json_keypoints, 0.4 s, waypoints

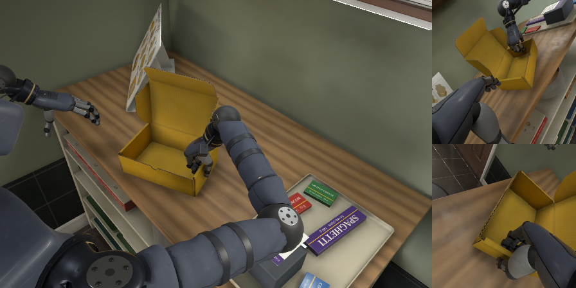R 550 -124 926, 1 -20 -98, 1 98 -20, 8, tips 14 34 123, 20 56 123, 4 58 123, -12 59 120, -28 60 109. L 449 247 1023, 12 -13 -98, -63 76 -17, 96, tips 15 24 116, 22 -118 116, 4 -119 118, -12 -119 114, -28 -114 95. Base. Camera -72 -450 1653, 69 31 -66, 44 -90 3
{"right": {"points": [548.4, -99.6, 1043.2, 549.4, -137.5, 928.4, 549.8, -110.1, 922.8], "thumb": [14.3, 34.2, 123.0], "index": [20.2, 56.2, 123.3], "middle": [3.8, 58.0, 122.9], "ring": [-11.7, 58.8, 120.1], "little": [-27.8, 59.6, 109.4]}, "left": {"points": [435.4, 262.9, 1141.5, 412.8, 291.1, 1013.2, 485.8, 203.3, 1033.5], "thumb": [15.1, 24.5, 116.3], "index": [21.5, -118.3, 116.4], "middle": [4.0, -118.7, 117.7], "ring": [-12.3, -119.5, 113.8], "little": [-27.5, -113.7, 95.3]}, "base": [0.0, 0.0, 0.000]}

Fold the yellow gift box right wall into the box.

{"right": {"points": [527.6, -106.6, 1066.2, 527.4, -143.9, 950.6, 528.0, -106.0, 944.7], "thumb": [14.4, 27.9, 123.0], "index": [20.5, 64.0, 123.9], "middle": [3.7, 64.5, 123.5], "ring": [-11.7, 65.3, 121.2], "little": [-27.7, 69.7, 109.4]}, "left": {"points": [435.3, 263.2, 1141.5, 412.7, 291.3, 1013.2, 485.8, 203.5, 1033.6], "index": [21.5, -118.1, 116.5], "middle": [4.0, -118.2, 118.3], "ring": [-12.3, -120.1, 113.5], "little": [-27.8, -115.0, 93.6]}}
